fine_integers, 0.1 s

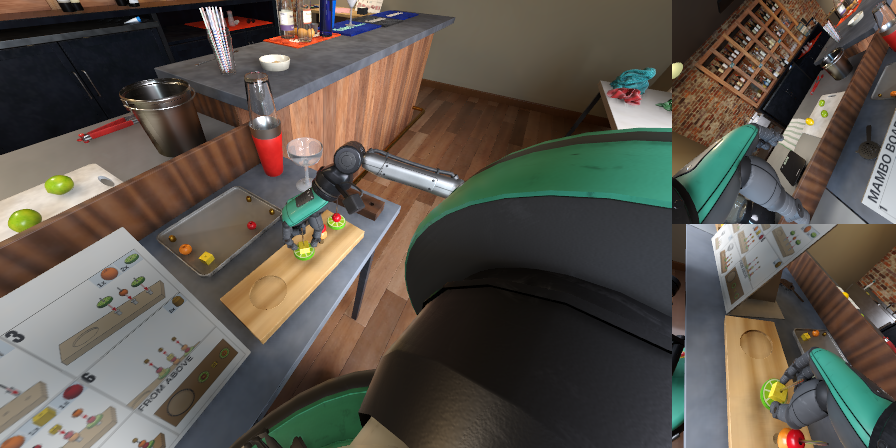R 364 -238 74, -7 2 -100, 51 86 -2, 16, tips 15 26 125, 15 69 126, 7 44 68, -10 42 59, -22 40 54. L 320 422 454, 35 10 -93, -91 28 -31, 96, tips 15 12 123, 21 -106 124, 4 -106 125, -13 -107 122, -28 -104 102. Base. Head -43 46. Camera 79 -55 508, 48 -47 -74, -68 -73 3
36399,-23823,7359,-8187,-29550,15,1572,1471,2560,12504,1511,6897,12589,689,4368,6757,-1021,4161,5937,-2175,3995,5404,32014,42230,45379,-16955,22164,-1859,9600,1506,1200,12308,2108,-10568,12423,398,-10622,12529,-1253,-10689,12155,-2813,-10440,10220,0,0,0,-7463,7977

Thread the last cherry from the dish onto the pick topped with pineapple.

36400,-23823,7360,-8187,-29550,14,1632,1476,2500,12404,1512,6888,12588,589,4368,7357,-1027,4072,6422,-2144,3979,5533,32009,42227,45383,-16953,22162,-1858,9600,1506,1198,12309,2109,-10566,12423,397,-10620,12530,-1254,-10689,12155,-2814,-10439,10221,-1,4,3,-7455,7976
